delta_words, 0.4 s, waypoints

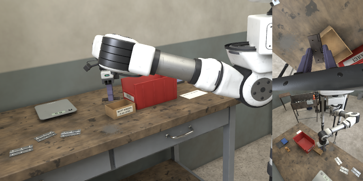R -137 316 971, 0 100 0, -6 0 100, 26. Camera 413, -3 29 96, 100 9 0

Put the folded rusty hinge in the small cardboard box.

R right 29 down 25 away 43 ccw 29 close 3
